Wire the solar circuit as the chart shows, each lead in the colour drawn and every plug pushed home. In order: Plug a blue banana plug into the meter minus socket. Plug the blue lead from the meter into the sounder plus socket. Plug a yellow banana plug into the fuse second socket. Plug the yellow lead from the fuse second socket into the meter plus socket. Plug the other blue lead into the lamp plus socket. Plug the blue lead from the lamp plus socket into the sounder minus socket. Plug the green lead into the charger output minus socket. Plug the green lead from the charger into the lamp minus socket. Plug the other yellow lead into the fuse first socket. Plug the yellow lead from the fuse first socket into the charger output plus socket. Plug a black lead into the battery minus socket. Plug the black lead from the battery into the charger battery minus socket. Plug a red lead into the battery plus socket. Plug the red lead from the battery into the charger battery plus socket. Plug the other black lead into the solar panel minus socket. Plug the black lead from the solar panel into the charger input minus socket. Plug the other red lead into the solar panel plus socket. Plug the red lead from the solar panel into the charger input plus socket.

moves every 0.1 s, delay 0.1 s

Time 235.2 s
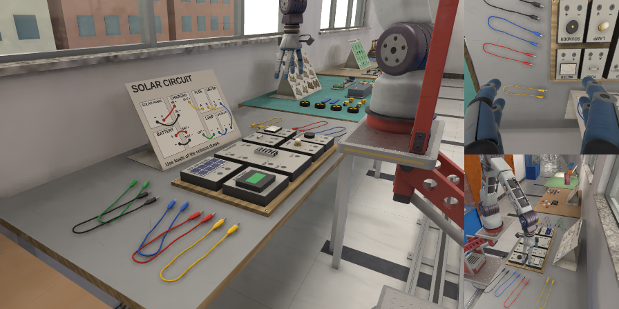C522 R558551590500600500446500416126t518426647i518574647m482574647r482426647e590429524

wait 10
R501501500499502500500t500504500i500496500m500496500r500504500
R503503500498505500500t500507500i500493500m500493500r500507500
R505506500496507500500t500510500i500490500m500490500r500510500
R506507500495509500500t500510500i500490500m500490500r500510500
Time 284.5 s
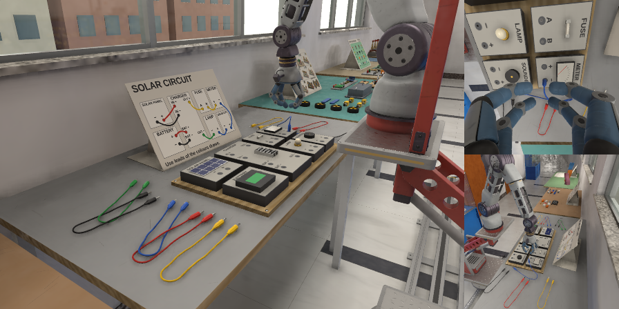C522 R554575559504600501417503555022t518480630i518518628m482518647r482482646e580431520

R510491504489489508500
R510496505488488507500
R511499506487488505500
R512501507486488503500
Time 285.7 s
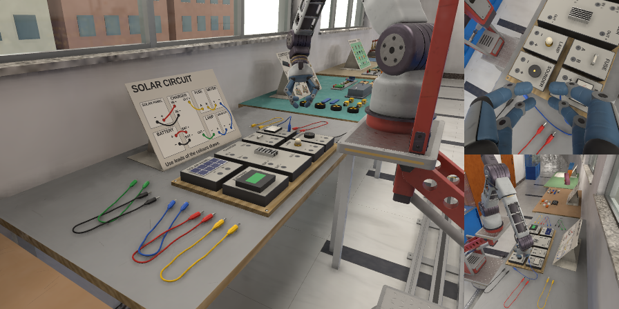C522 R568576566503585447401509508022t518480630i518518628m482518647r482482646e587447546

R512505508487488501500
R512505507486488501500
R512506508486489501500
R512506508486489501500
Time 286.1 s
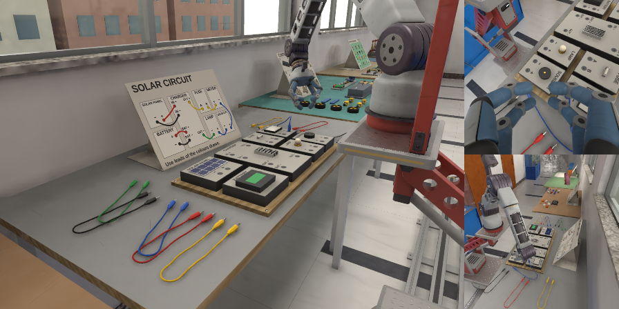C522 R574577569511574433401506490022t518480630i518518628m482518647r482482646e586457555

R512507507486489501500
R512508506486489501500
R511513505486489500500
R510520504487489499500
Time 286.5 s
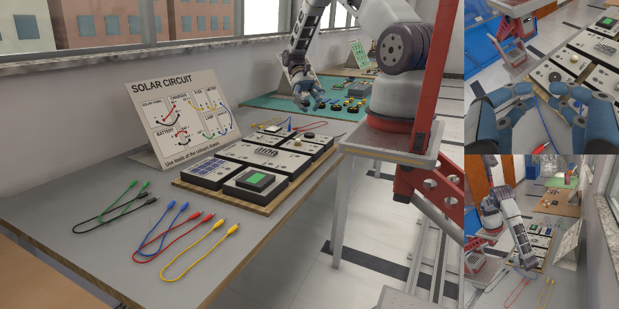C522 R579580571522560423403502474022t518480630i518518628m482518647r482482646e584470562

R508530502487489497500
R507535500487490496500
R506536499488491496500
R506531498490492496500
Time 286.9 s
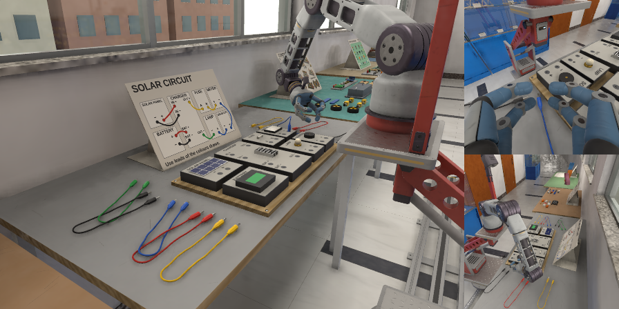C522 R582593571535544417408500461022t518480630i518518628m482518647r482482646e580490569

R504524499493494497500
R501517500495496498500
R500508500498498499500
R500503500
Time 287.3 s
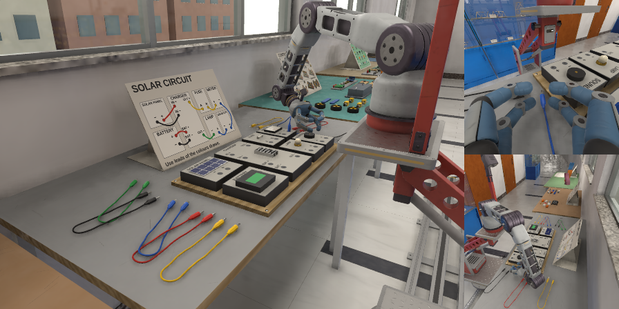C522 R583600571542536417411500455022t518480630i518518628m482518647r482482646e577501571

hold
hold
hold
R500502498
R501504496
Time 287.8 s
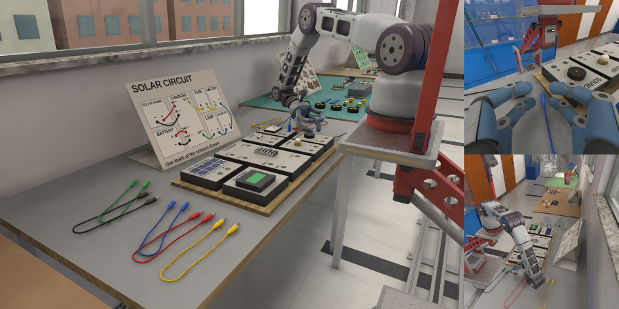C522 R583600571542536417411500455022t518480630i518518628m482518647r482482646e577501571

R503507495500501500500
R504508494500502500500
R504509492499502500500
R504509492499502500500
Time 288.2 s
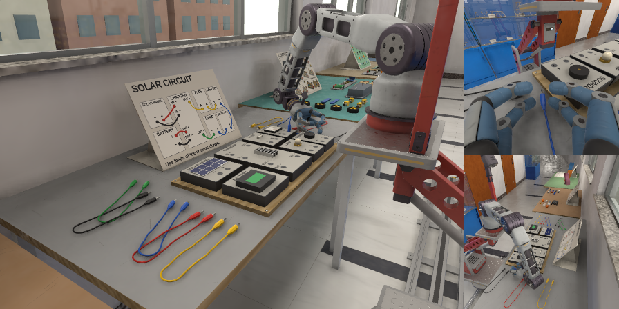C522 R585603568540536416410500457022t518480630i518518628m482518647r482482646e578503571

R504508493
R503505495
R501503497
hold
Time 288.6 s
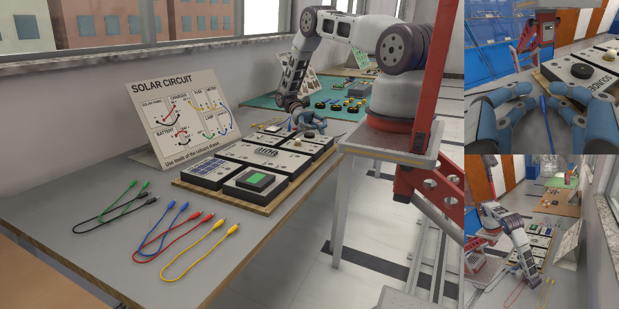C522 R586605566539535415409499458022t518480630i518518628m482518647r482482646e578504572

hold
R500501500
R500502500
hold
R500503500
R500500500m500502500
hold
Rm500503500
hold
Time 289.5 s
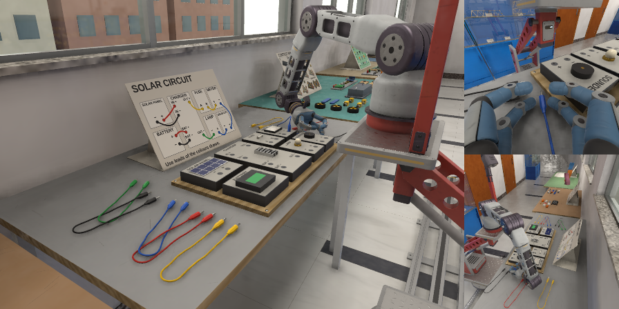C522 R586606566539535415409499458022t518480630i518518628m482518646r482482646e578504572

hold
Rm500502501
R501500500
R502501502m500502502
R503501503m500501502
R502502503500500499500m500499501
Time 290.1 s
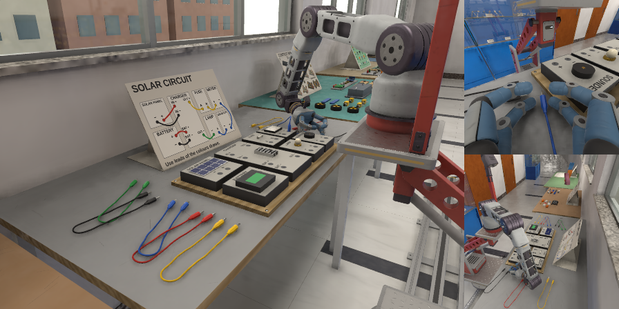C522 R586606567539535415409499458022t518480631i518518628m482520648r482482646e579504572

R502502503m500497499
R502502503500499499500
R502502503m500499499
R501501502500499500500
